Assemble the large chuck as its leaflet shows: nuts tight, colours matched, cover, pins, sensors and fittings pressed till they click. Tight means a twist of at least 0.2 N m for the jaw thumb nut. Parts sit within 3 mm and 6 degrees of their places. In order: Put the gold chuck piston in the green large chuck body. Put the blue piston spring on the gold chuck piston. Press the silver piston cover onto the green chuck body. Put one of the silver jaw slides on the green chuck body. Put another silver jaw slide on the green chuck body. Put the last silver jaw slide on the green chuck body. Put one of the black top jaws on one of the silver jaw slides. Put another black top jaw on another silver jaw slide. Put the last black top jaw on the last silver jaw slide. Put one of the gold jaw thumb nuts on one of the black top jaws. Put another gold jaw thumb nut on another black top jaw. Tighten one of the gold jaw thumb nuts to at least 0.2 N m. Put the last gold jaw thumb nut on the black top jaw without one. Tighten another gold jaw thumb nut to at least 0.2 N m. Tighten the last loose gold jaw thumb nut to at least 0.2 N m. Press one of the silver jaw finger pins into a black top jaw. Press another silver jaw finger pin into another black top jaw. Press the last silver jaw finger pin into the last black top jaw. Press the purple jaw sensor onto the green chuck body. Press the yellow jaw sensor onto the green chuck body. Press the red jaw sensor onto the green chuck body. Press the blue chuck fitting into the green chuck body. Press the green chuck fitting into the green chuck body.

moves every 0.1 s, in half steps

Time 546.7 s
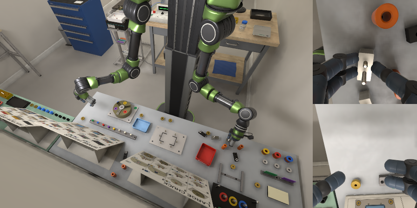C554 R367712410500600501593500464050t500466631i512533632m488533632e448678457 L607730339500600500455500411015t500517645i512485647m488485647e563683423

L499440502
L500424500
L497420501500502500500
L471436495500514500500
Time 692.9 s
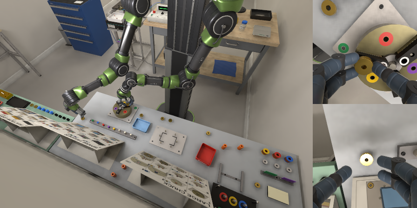C554 R351720394500600500592500461036t500473645i512526646m488526646e433658444 L438714408500600500404500472016t500517645i512484646m488485646e541670419

hold
hold
hold
R503502499t500503500i500497500m500497500
R503508499t500500501i500500501m500499500
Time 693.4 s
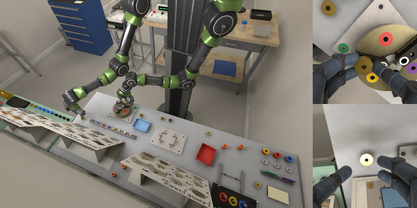C554 R351721394500600500592500461035t500473645i512525646m488525646e433658444 L438714408500600500404500472016t500517645i512484646m488485646e541670419

R501512498t500504499i500497499m500497499
R501512498t500500501i500501500m500501500
R501512498
R503512499t500499501
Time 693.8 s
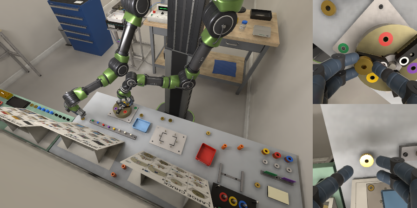C554 R351723393500600500592500461033t500474646i512524646m488524646e432658443 L438714408500600500404500472016t500517645i512484646m488485646e541670419

R503512499
R503512499
R503512499
R501512498
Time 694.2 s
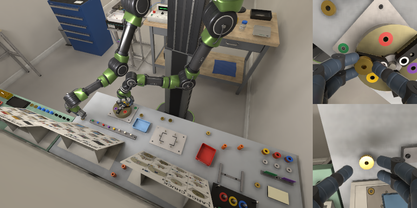C554 R351726393500600500592500461034t500474646i512525646m488525646e432658443 L438714408500600500404500472016t500517645i512484646m488485646e541670419

R501512498
R501512498
R503512499
R503512499
